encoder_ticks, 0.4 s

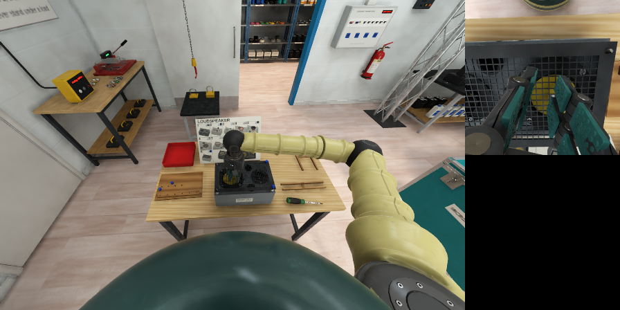R joints 71 39 98 125 -104 -96 -76, 557 -55 207, -1 -1 -100, 34 94 -2, 25. Torso joints 814. Base. Head -5 48. Camera 129 -8 841, 67 -6 -74, -9 -100 0
2855,2496,3162,3469,865,959,1185,25,814,0,0,2048,1991,2595

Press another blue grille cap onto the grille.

2857,2355,3157,3371,846,951,1308,25,812,0,0,2048,1992,2595
